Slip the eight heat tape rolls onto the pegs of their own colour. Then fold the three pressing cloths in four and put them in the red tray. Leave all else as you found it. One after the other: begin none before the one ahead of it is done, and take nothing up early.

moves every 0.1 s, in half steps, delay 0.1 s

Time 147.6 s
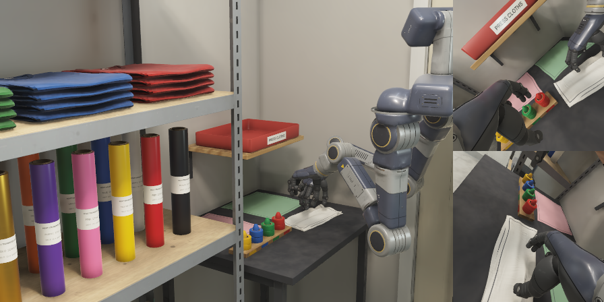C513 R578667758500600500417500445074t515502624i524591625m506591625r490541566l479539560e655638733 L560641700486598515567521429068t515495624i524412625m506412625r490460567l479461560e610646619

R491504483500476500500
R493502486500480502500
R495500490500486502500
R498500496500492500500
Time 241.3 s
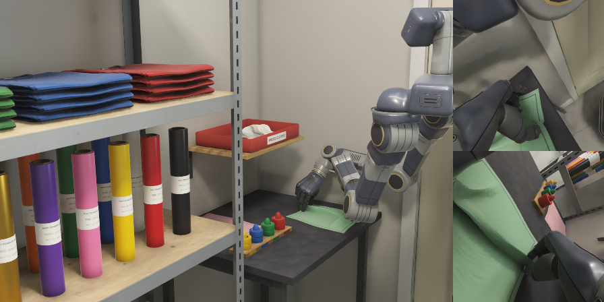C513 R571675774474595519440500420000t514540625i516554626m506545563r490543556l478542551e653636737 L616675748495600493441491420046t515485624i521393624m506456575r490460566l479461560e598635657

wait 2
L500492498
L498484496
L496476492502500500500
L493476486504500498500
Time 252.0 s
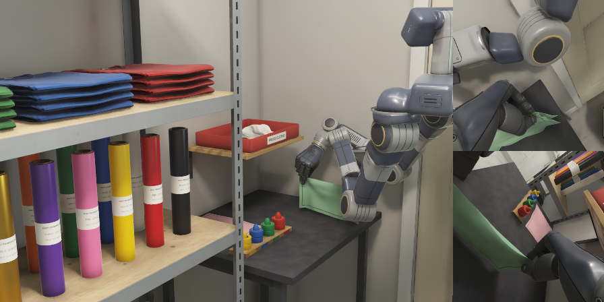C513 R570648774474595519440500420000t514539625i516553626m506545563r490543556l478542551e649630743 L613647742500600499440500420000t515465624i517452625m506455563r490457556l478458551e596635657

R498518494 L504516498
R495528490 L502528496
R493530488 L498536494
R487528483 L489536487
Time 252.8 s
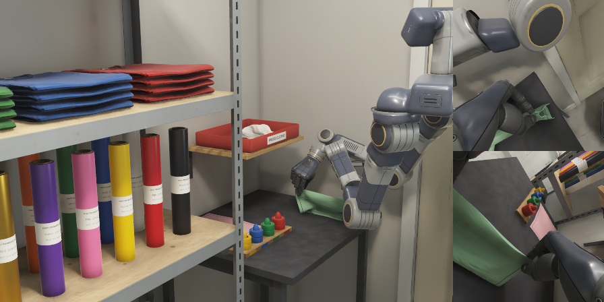C513 R564659767474595519440500420000t514539625i516553626m506545563r490543556l478542551e649633738 L609660737501600500440500420000t515465624i517451625m506455563r490457556l478458551e597639649

R482524475 L482522473
R482524475 L480522473
R480522473 L480524475
R480522473 L478524475
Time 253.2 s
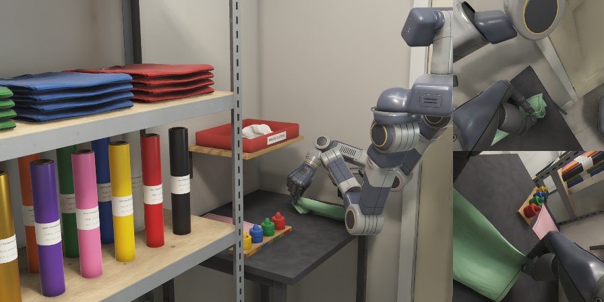C513 R560665762474595519440500420000t514539625i516553626m506545563r490543556l478542551e648634736 L604665732500600500440500420000t515465624i517451625m506455563r490457556l478458551e598642643

R482522473 L480524475
R484524473 L480526475
R482524475 L482526475500500502500
R485522477 L484524475
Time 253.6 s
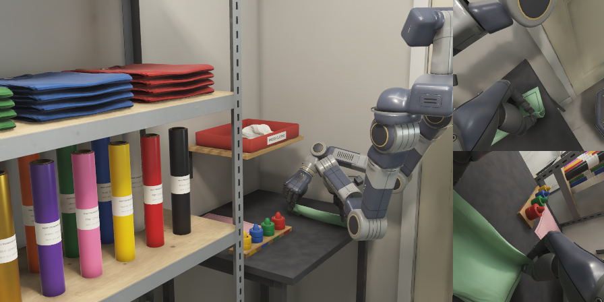C513 R556670757474595519440500420000t514539625i516553626m506545563r490543556l478542551e647635733 L600671727500600500440500420000t515465624i517451625m506455563r490457556l478458551e599643638

R487518479 L487520477
R489514483 L489514483
R493510488 L493510486
R498506494 L498506492
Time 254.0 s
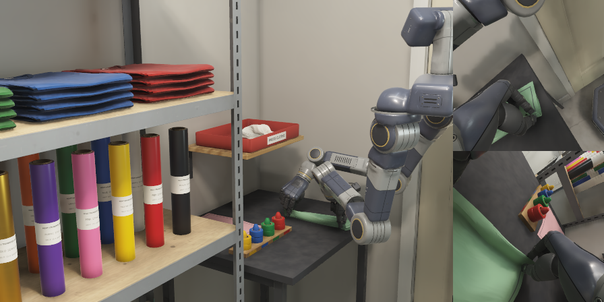C513 R553674754474595519440500420000t514539625i516553626m506545563r490543556l478542551e646635732 L597674723500600500440500420000t515465624i517451625m506455563r490457556l478458551e600644634

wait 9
R500498498
hold
hold
hold
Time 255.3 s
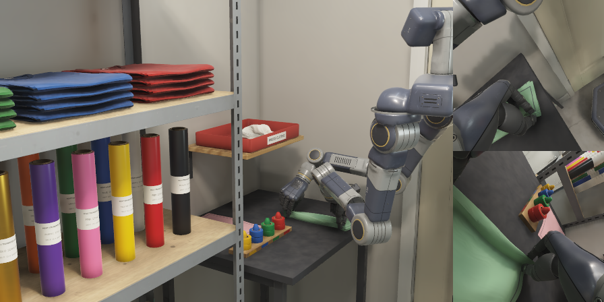C513 R553674754474595519440500420000t514539625i516553626m506545563r490543556l478542551e646635732 L597675723500600500440500420000t515465624i517451625m506455563r490457556l478458551e601644634

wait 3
L493500490
R502498496 L487500483500502500500
R500498494 L482498473
R498498492 L480498467500502500500
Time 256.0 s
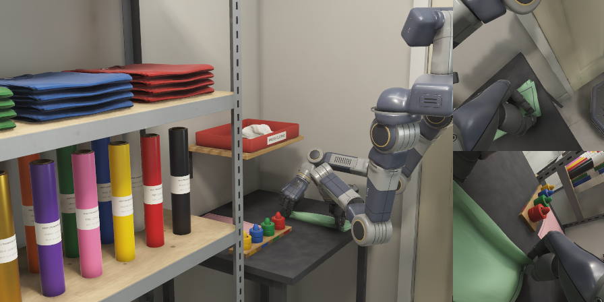C513 R553674753474595519440500420000t514539625i516553626m506545563r490543556l478542551e646635732 L595674720500600500440500420000t515465624i517451625m506455563r490457556l478458551e601645632

R498498492 L478498465500504500500
R498498492 L476500467500504500500
L483500477
R500498496 L489500485500502500500
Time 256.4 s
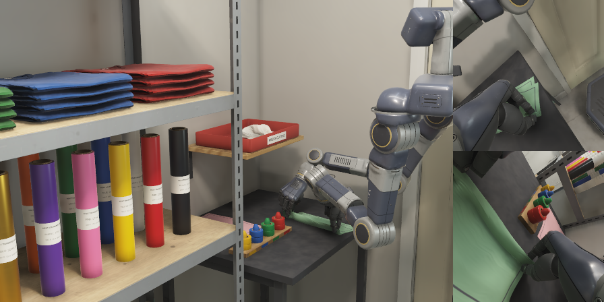C513 R552674752474595519440500420000t514539625i516553626m506545563r490543556l478542551e646635732 L590675714500600500438500422000t515465624i517451625m506455563r490457556l478458551e602645630

R502498496
hold
L500498498
hold
hold
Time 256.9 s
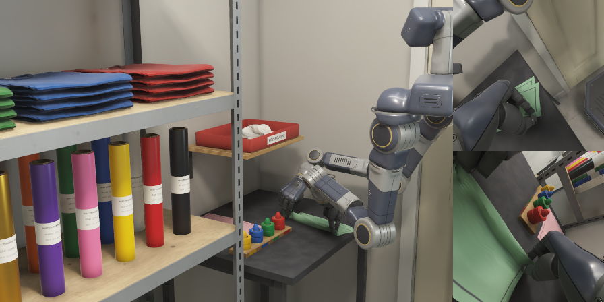C513 R552674752474595519440500420000t514539625i516553626m506545563r490543556l478542551e646636731 L589674713500600500437500422000t515465624i517451625m506455563r490457556l478458551e602645629

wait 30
R498498496 L500498496i507534478
R496498494t502510496i502489496m500500502r500499502l500499501 L496498492t503476490i504523487m500500502r500501502l500500501
R494498492t501492499i499508500m500499507r500498506l501498505 L493498490t501499498i500496498m500501507r500504504l501501503
R491498491t501478500i499523500m500500508 L493498488t500517501i497472502m500501507r500502508l501502507
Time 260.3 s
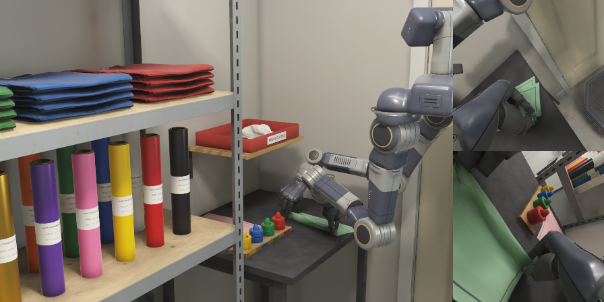C513 R551674751474595519440500420000t514538624i517554626m506544566r490542558l478541553e646635731 L588674712500600500437500422000t515464623i517449625m506456565r490459558l478459552e602645629

R491498489t501476500i499526499m500500506r500499507l501499506 L493498486t500522501i498471500m500500506r500501505l500502504
R491498487t500483500i499518499m500500502 L493498486t500520501i498476500m500500505r500500503l500501502
R493498488t500494499i499506499m500500502r500499503l500499503 L495498488t500508500i500493499m500501504r500500502l500500502
R495498490m500499503r500500502 L496498492m500500503r500500502
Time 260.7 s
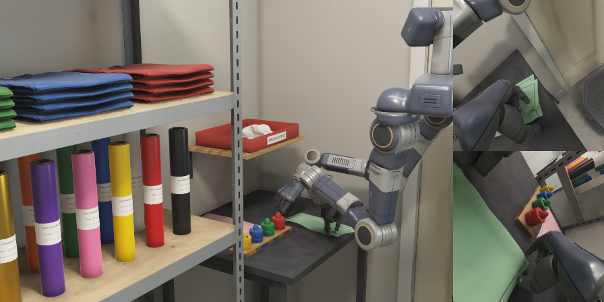C513 R549674749474595519440500420031t515515624i515579625m506544572r490540565l479539559e644635731 L586674709500600500437500422032t515486624i515420625m506457573r490460564l478461557e603646628

R498498492r500500501l500500501 L496498494t500499500r500500502
R498498494 L496498494i500501500l500500501
Lr500500501
hold
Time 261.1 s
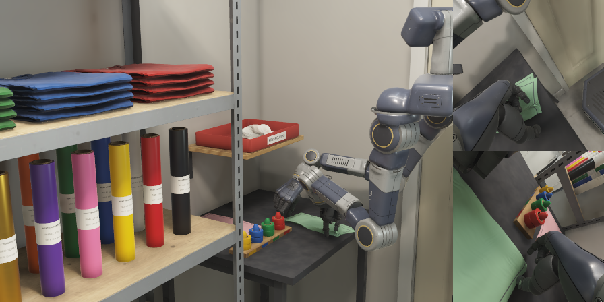C513 R548674748474595520440500420030t515515624i515578625m506543574r490540566l478539560e644635731 L585674708500600500437500422031t515485624i515422625m506456575r490460566l479461559e603646628

Ll501500501
hold
L502498500
R502492500498504498500 L504492502
R504484502496508494500 L506486502500498500500
R504474502493510490500 L508480500
R504472502491512489500 L508478500500498500500
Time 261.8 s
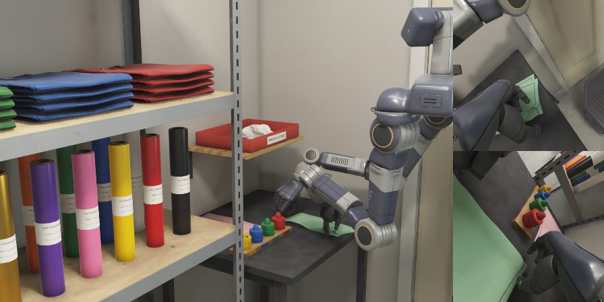C513 R549672748477596518437500422030t515515624i515578625m506543574r490540566l478539560e643634732 L586672709500600500438500421031t515485624i515422625m506456575r490460566l479461560e602645628

R504476502491510491500 L506480502
R504484502494506492500 L504486502
R504492502498504496500
R502496500
